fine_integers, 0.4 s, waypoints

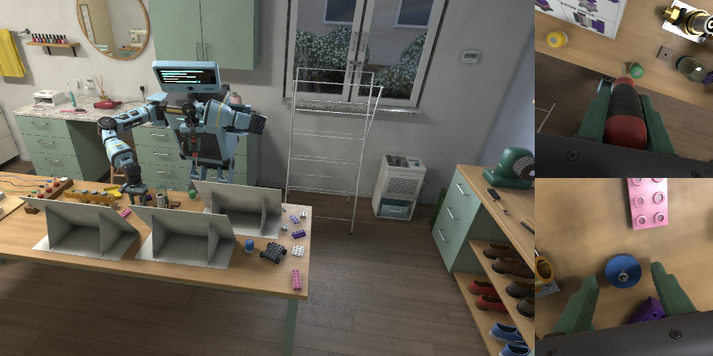R 521 -164 34, 0 -1 -100, 0 -100 1, 56. L 405 135 353, -1 0 -100, 21 -98 0, 29. Base. Camera 1727 797 1057, -84 -18 -52, -23 97 3
52077,-16424,3372,31344,-36,-19,5649,40549,13505,35284,-31221,-3249,89,2887,0,0,0

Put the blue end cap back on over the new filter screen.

52079,-16430,2083,31349,-22,7,5649,40524,13497,35279,-31222,-3247,90,0,-2,3,0
